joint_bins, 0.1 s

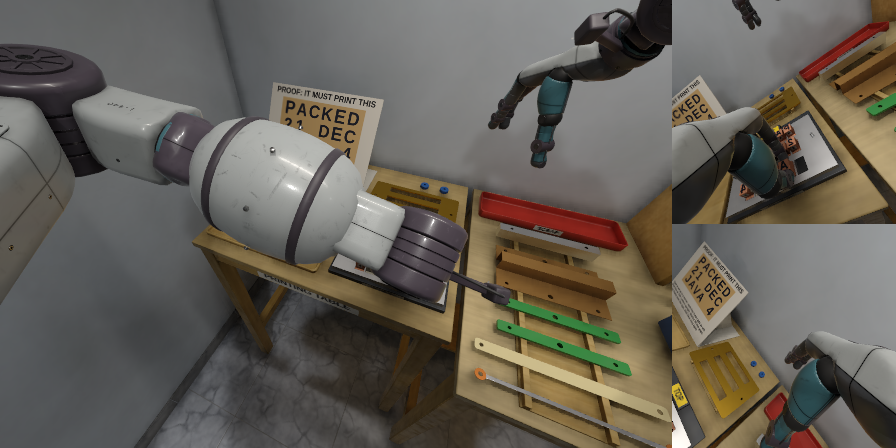R joints 87 64 -27 119 -116 95 -142, 685 -369 254, 0 0 -100, 100 0 0, 119, tips 21 -14 152, 30 130 154, 6 130 154. L joints 127 15 -104 129 44 -83 99, 527 -162 50, 6 1 -100, -93 36 -5, 4, tips 22 -41 152, 24 -76 155, 9 -56 79. Torso joints 341. Base. Head -3 46. Camera 243 -4 492, 70 -3 -72, -5 -100 0

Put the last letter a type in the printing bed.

128 128 128 128 128 128 128 255 128 128 128 128 128 128 128 128 128 128 128 128 128 128 128 128 0 128 128 128 128 128 128 128 128 128 128 128 128 128 128 128
